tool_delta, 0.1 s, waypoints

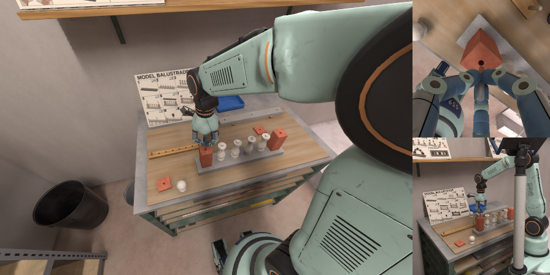R -4 441 349, 0 100 0, 88 0 47, 3, tips 0 -9 147, 7 4 147, -10 6 146. Base. Head -14 50. Camera 646, 0 77 64, 100 0 0

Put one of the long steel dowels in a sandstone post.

R500500505500500500497t500506497i492496496m507496496 B499500500 E500500
